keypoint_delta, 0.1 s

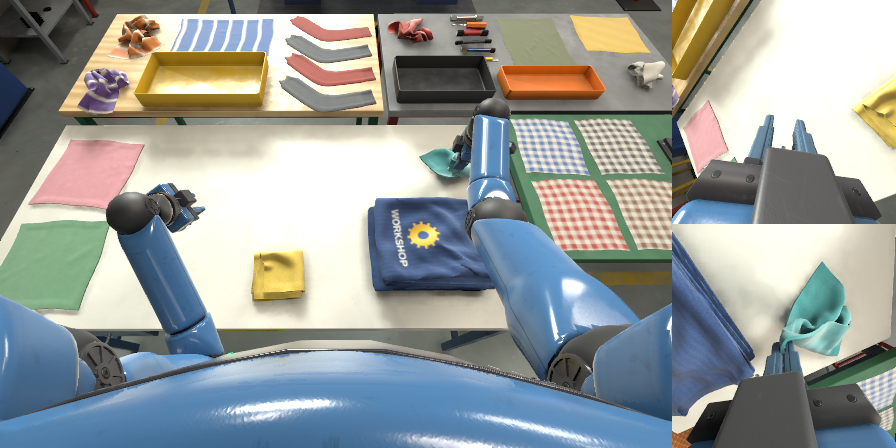R 375 729 596, 5 99 15, 21 -16 96, 6. L -348 633 393, -1 81 59, 58 48 -66, 29. Base. Head 0 62. Camera 1662, 0 88 47, 100 0 0

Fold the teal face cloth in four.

R500461497498497529495494519 L500500500 B500500500
